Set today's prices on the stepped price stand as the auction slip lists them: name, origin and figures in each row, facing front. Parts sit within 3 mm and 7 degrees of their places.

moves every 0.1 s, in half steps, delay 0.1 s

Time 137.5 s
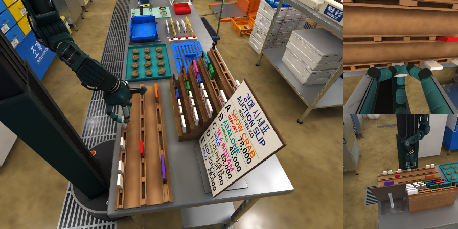C548 R452632369502599485459487410003t500493650i506503651m487508652e399564410

hold
R502496499
R502478499
R507456500
R521430502503498500500
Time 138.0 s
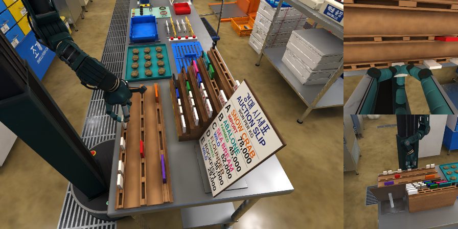C548 R452629369502599485459487410003t500493650i506503651m487508652e399564410

R541412505504498502500
R565418512505500504500
R586436516507500502500
R605452518507500502500
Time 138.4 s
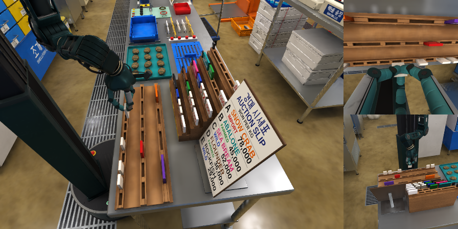C548 R462613371501599487460488409003t500493650i506503651m487508652e406565401

R613462519508500504500
R614466524510500503500
R610466526510500503500
R608466526508500501500
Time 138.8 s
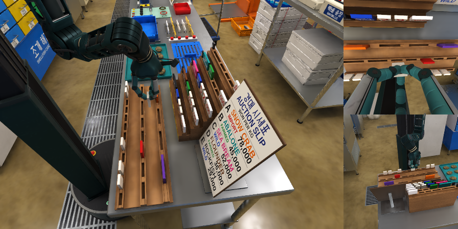C548 R485605375498600492460492409003t500493650i506503651m487508652e426564391

R606466524508500501500
R606466524508500501500
R609468527508500501500
R610468529506500501500
